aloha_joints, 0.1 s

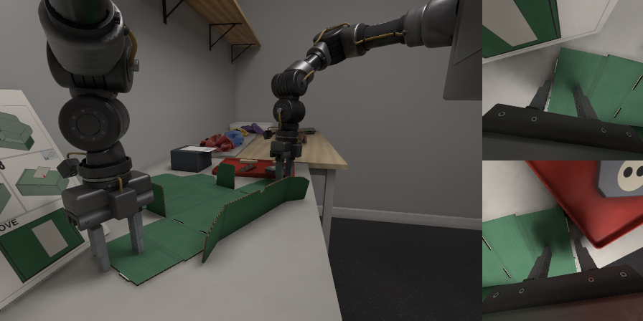R joints 91 27 -124 102 -53 -5 -8, 489 -209 814, 1 7 -100, -16 -98 -7, 45. L joints 89 32 -120 79 -57 7 -50, 571 302 815, -1 -7 -100, -15 -99 7, 45. Torso joints 755. Base. Camera 226 538 1052, 47 -85 -22, -87 -49 1
[1.545, 0.561, -2.099, 1.385, -0.987, 0.125, -0.871, 0.41, 1.587, 0.478, -2.165, 1.781, -0.924, -0.088, -0.147, 0.41, 0.755, 0.000, 0.000, 0.000]

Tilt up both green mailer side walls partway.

[1.529, 0.546, -2.099, 1.365, -0.979, 0.124, -0.873, 0.41, 1.570, 0.462, -2.165, 1.755, -0.916, -0.087, -0.154, 0.41, 0.755, 0.000, 0.000, 0.000]
